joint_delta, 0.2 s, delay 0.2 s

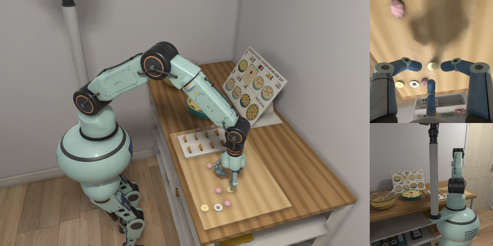R joints 38 46 82 4 48 1, 462 -360 68, 0 1 -100, 75 -66 0, 42, tips 0 -29 132, 25 14 132, -25 14 132. Torso joints 320. Base. Camera 104 -980 921, 21 74 -63, 96 -27 0

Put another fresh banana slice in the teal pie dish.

R519543463498491482501t500500500i500500500m500500500 B500500500
